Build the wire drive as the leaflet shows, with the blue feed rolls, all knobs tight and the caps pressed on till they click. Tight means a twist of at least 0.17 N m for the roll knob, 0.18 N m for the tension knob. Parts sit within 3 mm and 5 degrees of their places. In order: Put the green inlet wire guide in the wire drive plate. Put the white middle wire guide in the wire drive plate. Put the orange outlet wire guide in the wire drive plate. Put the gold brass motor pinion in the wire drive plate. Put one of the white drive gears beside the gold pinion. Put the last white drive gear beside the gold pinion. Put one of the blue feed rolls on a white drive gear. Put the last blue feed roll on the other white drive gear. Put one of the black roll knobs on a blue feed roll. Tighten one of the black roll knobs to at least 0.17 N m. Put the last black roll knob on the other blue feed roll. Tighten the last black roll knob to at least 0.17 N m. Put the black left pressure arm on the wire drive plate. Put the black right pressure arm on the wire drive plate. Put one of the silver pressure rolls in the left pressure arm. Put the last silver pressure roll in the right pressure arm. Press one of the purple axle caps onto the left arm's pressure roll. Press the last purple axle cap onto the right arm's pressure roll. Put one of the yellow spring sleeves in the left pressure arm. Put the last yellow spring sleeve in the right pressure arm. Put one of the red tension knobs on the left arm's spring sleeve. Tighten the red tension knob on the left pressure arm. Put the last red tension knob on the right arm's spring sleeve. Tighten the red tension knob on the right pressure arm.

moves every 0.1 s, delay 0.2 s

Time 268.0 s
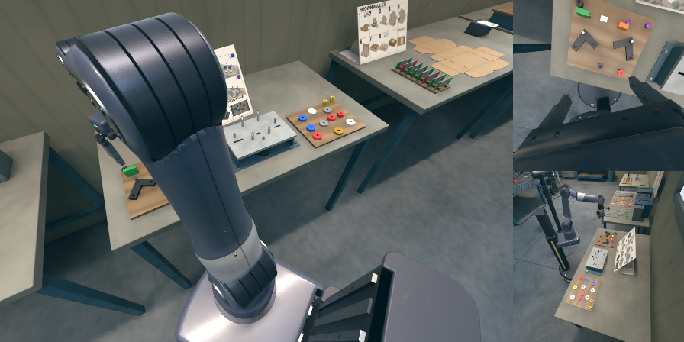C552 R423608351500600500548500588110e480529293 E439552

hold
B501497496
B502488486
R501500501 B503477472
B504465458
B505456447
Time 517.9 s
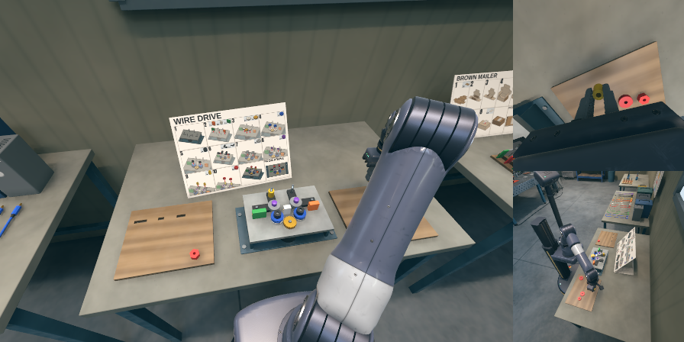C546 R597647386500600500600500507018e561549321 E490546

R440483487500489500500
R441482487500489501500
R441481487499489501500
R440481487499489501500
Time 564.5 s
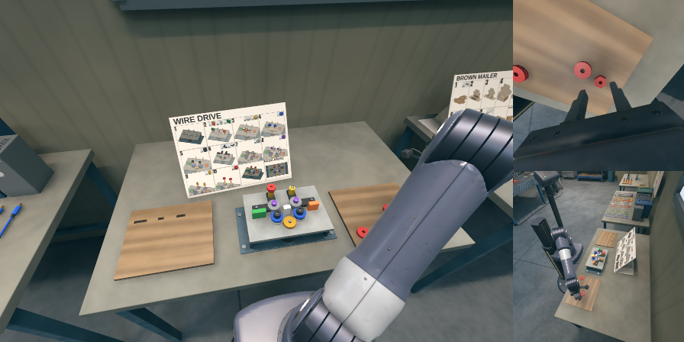C546 R630654366499600499564501577043e578554315 E490546

hold
hold
hold
hold
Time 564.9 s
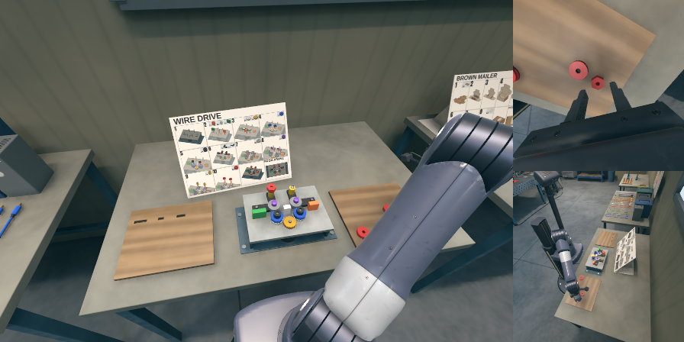C546 R630656366500600500564501577043e578554315 E490546

hold
R498499500
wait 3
R499499499500486500500
R499499499500472500500
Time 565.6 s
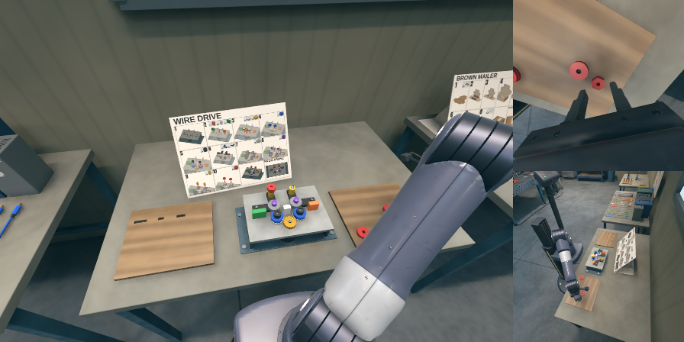C546 R630655366500600500564501577043e578554315 E490546

R499499500500462500500
R499500500501457500500
R499500500501459500500
R499499499500467500500
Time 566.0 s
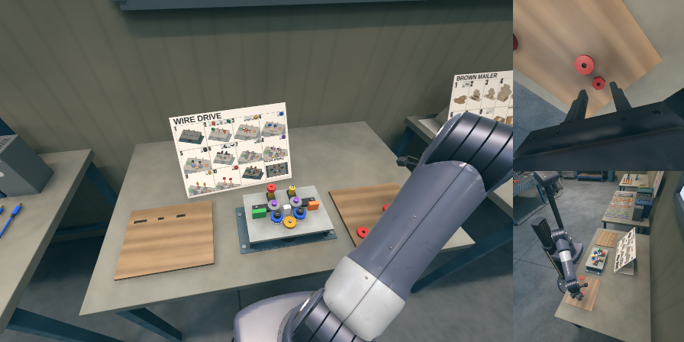C546 R629655366500600500517500599043e578554315 E490546

R499499500500481499500
hold
R499499499500499500500
hold
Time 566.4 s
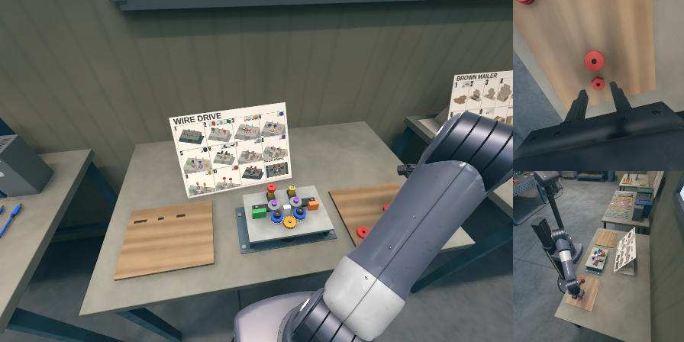C546 R629655366500600500485500599043e577554315 E490546

hold
R500504500500501500500
R500508500
R500514499500502500500
R500518498500503500500
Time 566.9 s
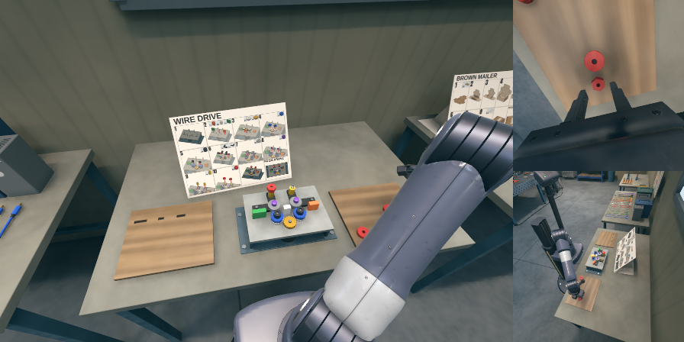C546 R629657366500600500485500599043e578554316 E490546

R500517499
R500514500
R500508500
R499504499
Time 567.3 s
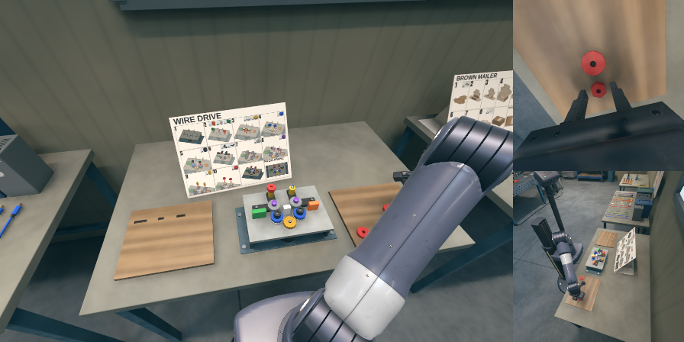C546 R630664366500600500488500599043e580557317 E490546

hold
hold
R500500500500500500460
R500500500500500500460
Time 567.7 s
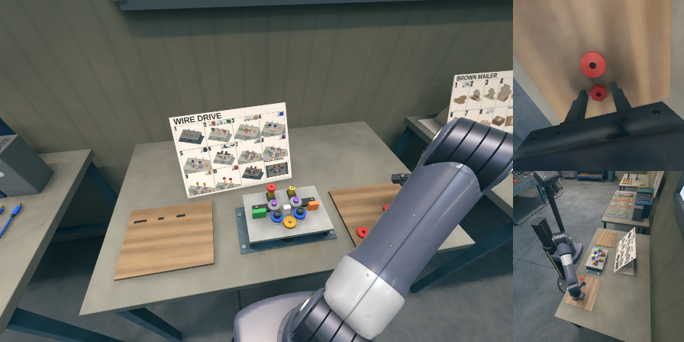C546 R629666366500600500488500599043e580558318 E490546

R500499500500500500460
hold
R499499499
hold
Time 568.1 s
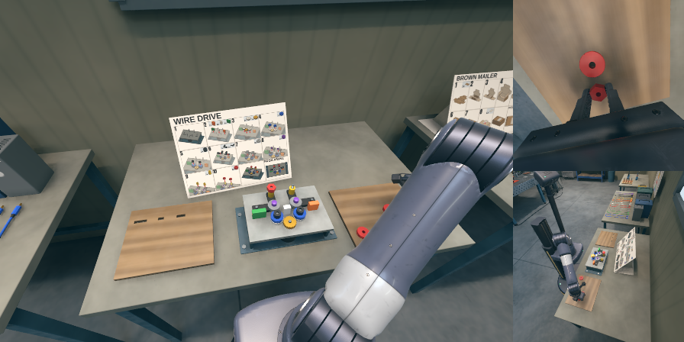C546 R629666366500600499488501599029e580558318 E490546

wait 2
R499494500
R496488500
R486481501500499500500
R474477502500496500500
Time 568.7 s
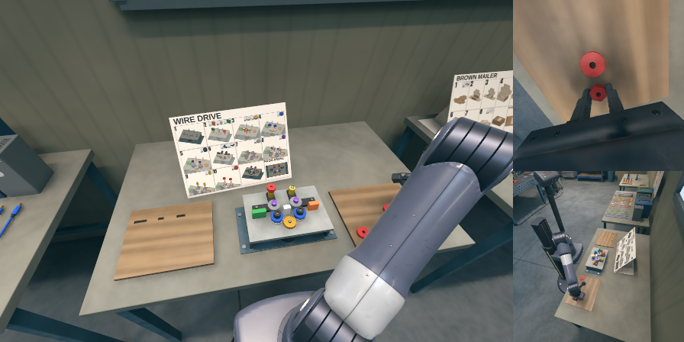C546 R629663366500600500488500599029e579557317 E490546

R460477503500490500500
R450480503500483500500
R444480503500479500500
R442480503500478501500
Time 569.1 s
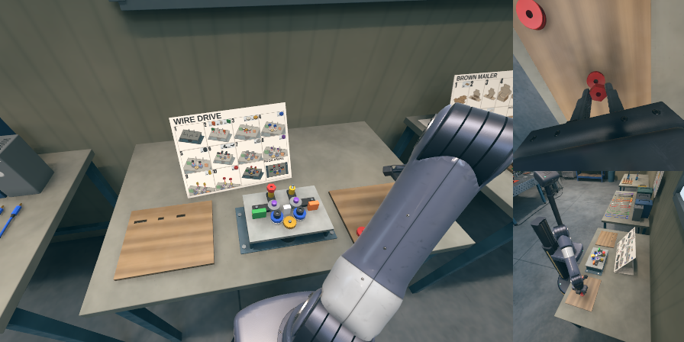C546 R613654367500600500473500596029e568547314 E490546

R441481503500477501500
R441482503500477501500
R441481502500477500500
R442481502500477500500
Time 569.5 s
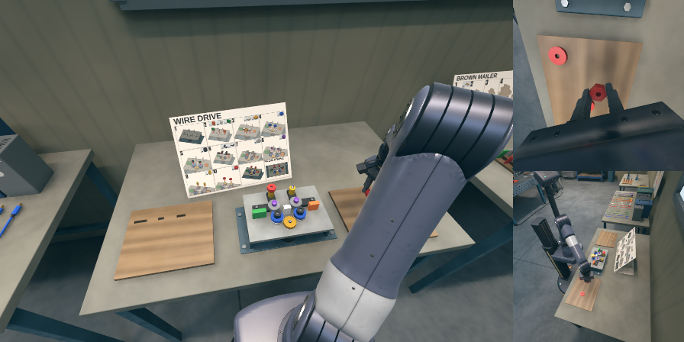C546 R588646369500600500443500582029e554539309 E490546

R442481503500477501500
R443482503500478501500
R443481502500477501500
R444480502500477501500
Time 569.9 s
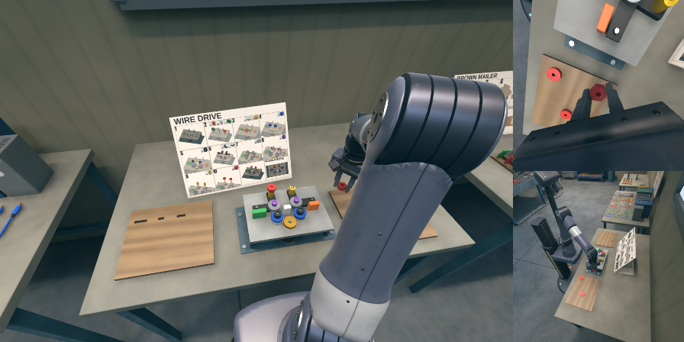C546 R563638370501600500419501558029e542534302 E490546

R447482502500480501500
R451486502500483501500
R458494502500488501500
R467502501500494501500
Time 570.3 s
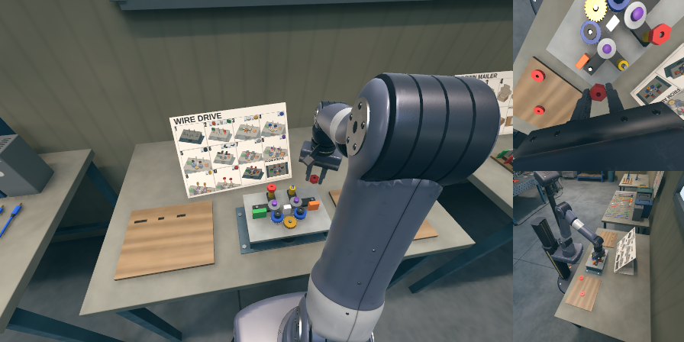C546 R540631371501600500405501531029e534531297 E490546

R480508501500498501500
R490512500
R496511500500500500500
R499507500
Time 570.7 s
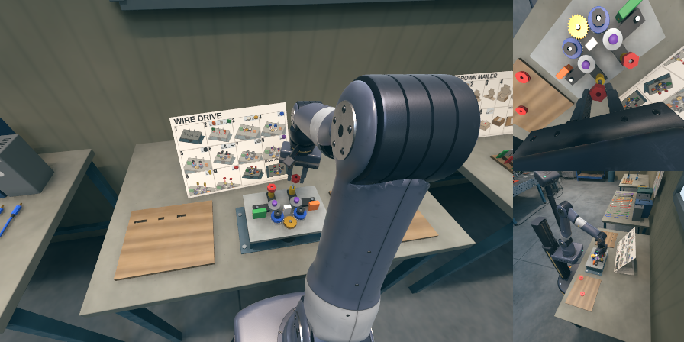C546 R530634371500600500403500525029e532532299 E490546

hold
hold
hold
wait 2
R501500500
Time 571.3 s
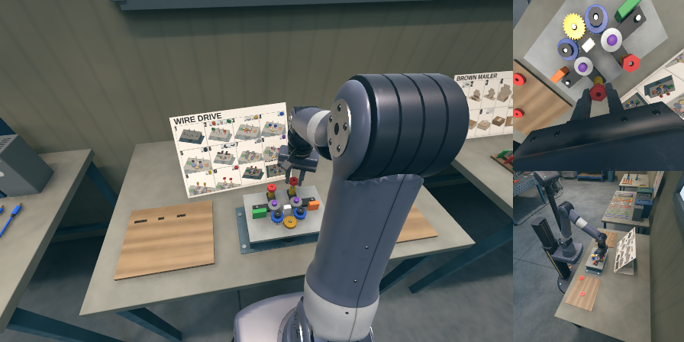C546 R530636372500600500403500525029e531532300 E490546

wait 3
R501502500
R501504500
R500507500
R500508500
R500507499
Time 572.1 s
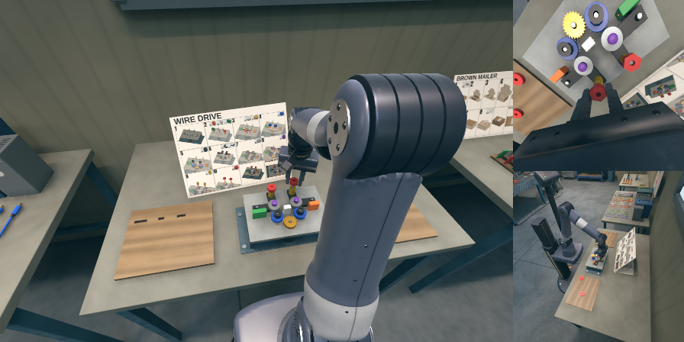C546 R530637372500600500403500525029e531533301 E490546

R501506499
R501503500
hold
hold
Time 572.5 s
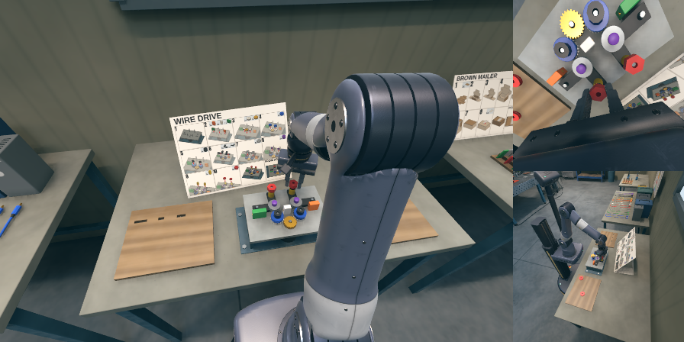C546 R530639372500600500403500525029e531533302 E490546

R501502500500523500500
R501501500500546500500
R501501500500555500500
R501501500500556500500
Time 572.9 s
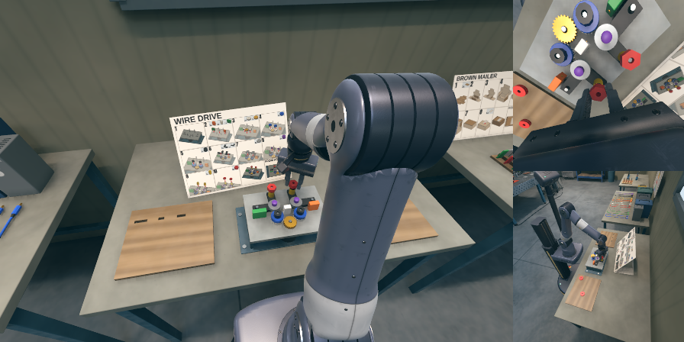C546 R530639372500600500417500555029e531533302 E490546

R501501500500557500500
R501501499500556500500
R501501499500556500500
R500501499500557500500
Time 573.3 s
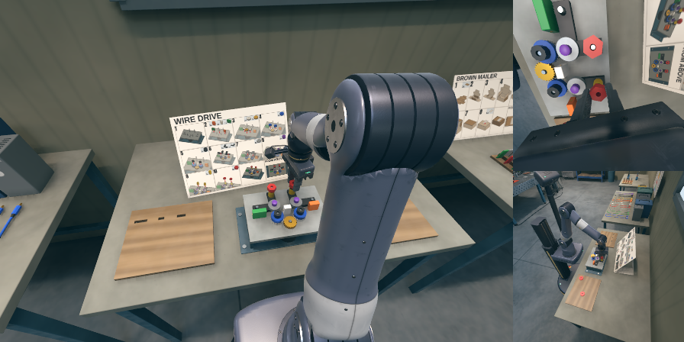C546 R530639372500600500485500599029e531533302 E490546

R500501499500556500500
R500501499500556500500
R500501499500556500500
R500501500500556500500
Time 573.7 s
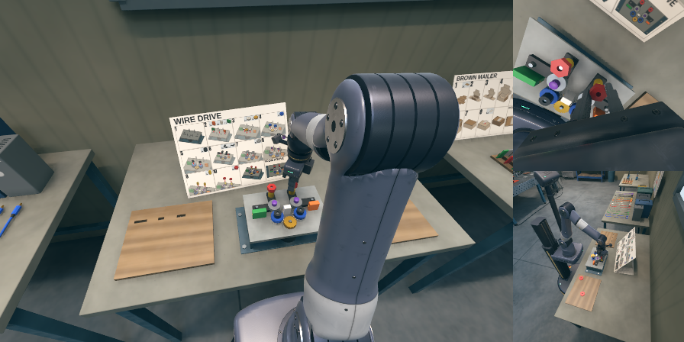C546 R530639372500600500564500577029e531533302 E490546

R500501500500556500500
R500501500500556500500
R500501500500557500500
R500501500500557500500
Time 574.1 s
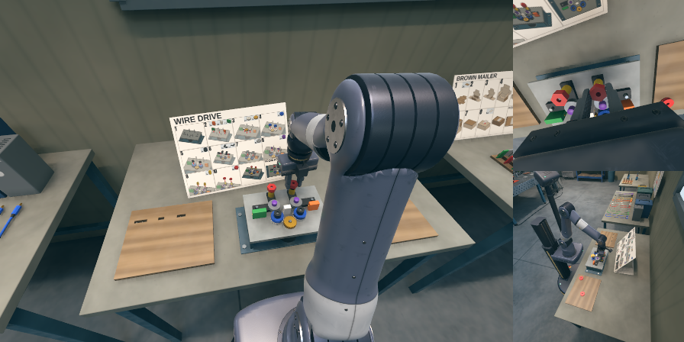C546 R530640372500600500600500505029e531533302 E490546

R500501500500557500500
R500501500500556500500
R500501500500556500500
R500501500500556500500
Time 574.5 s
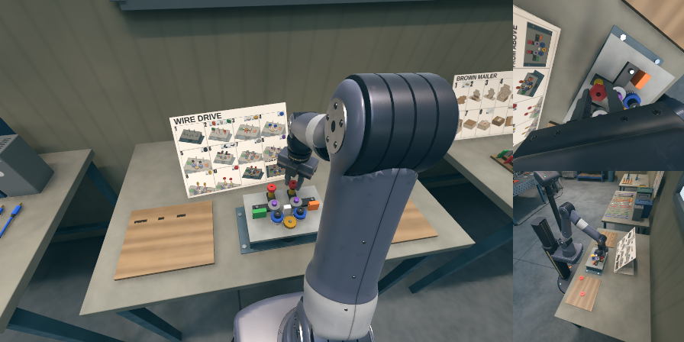C546 R530640372500600500570500429029e531533302 E490546

R500501500500556500500
R500501500500556500500
R500501500500557500500
R501501500500553500500
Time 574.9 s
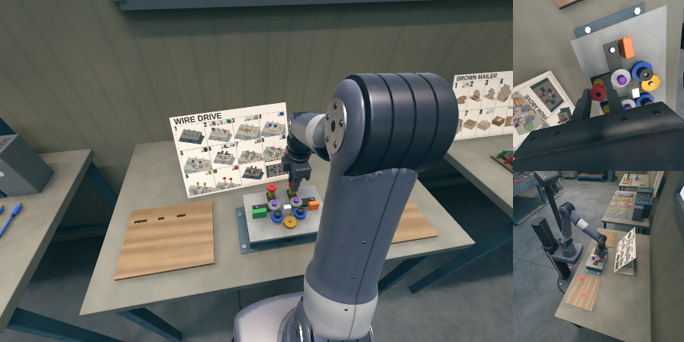C546 R530640372500600500494500400029e531533302 E490546

R501501500500533500500
R501500500500512500500
hold
hold
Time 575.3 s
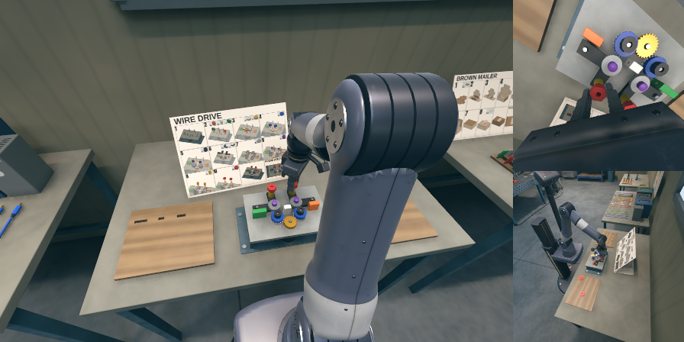C546 R530640372500600500447500415029e531533302 E490546

R500501500500501500515
R500501500500501500507
R501500500500500500500
hold
